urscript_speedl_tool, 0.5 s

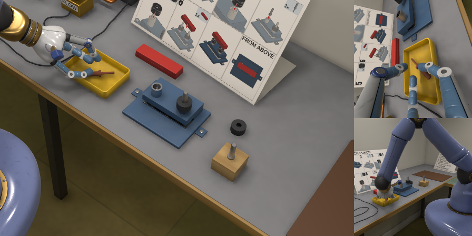R -132 1052 1009, 81 59 6, -59 81 -4, 26, tips 0 -21 147, 18 10 146, -18 10 147. Base. Camera 1104, 6 78 63, 100 -8 0

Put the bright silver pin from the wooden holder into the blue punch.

speedl(in_tool([0.005, -0.030, -0.019, 0.00, 0.00, 0.00]), a=5)
rq_move(207)
set_thumb([0.000, 0.000, 0.000])
set_index([0.000, 0.000, 0.000])
set_middle([0.000, 0.000, 0.000])
set_base([0.000, 0.000, 0.000])
